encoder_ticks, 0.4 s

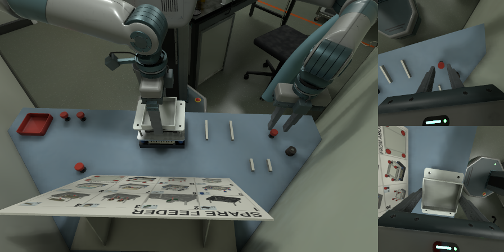R joints 104 11 -103 95 -77 79 -8, 568 40 120, 0 0 -100, -100 0 0, 113. L joints 93 65 -96 105 -90 86 33, 566 424 64, 0 0 -100, 12 99 0, 39. Torso joints 624. Base. Camera 921 121 578, -56 1 -83, -1 100 2
3237,2168,877,3133,1177,2942,1955,113,3107,2782,952,3240,1024,3030,2424,39,624,0,0,2048

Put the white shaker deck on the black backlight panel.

3221,2165,867,3133,1161,2930,1959,103,3107,2782,953,3240,1024,3030,2424,39,624,0,0,2048
